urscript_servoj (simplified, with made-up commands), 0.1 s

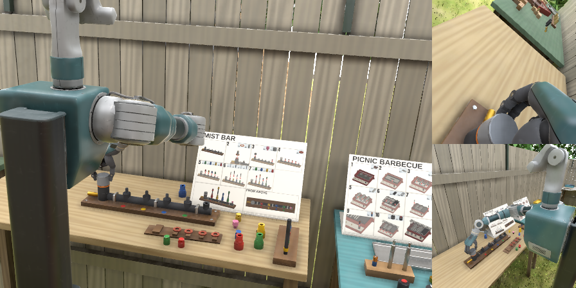R joints 73 11 -93 73 98 -47 -39, 526 162 108, 0 0 -100, -3 100 0, 39, tips 14 17 124, 24 72 126, 6 72 125, -10 43 56, -22 42 51. Torso joints 822. Base. Camera -869 -568 745, 93 20 -30, 22 -97 5
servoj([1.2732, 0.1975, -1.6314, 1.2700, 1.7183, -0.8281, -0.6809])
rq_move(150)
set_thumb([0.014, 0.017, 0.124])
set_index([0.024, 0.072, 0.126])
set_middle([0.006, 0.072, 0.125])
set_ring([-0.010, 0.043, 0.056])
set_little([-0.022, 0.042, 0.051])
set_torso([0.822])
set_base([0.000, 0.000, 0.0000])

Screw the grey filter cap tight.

servoj([1.3236, 0.2251, -1.7096, 1.3622, 1.6029, -0.7179, -0.3825])
rq_move(189)
set_thumb([0.018, 0.036, 0.120])
set_index([0.023, 0.061, 0.123])
set_middle([0.006, 0.062, 0.122])
set_ring([-0.011, 0.043, 0.056])
set_little([-0.021, 0.041, 0.051])
set_torso([0.817])
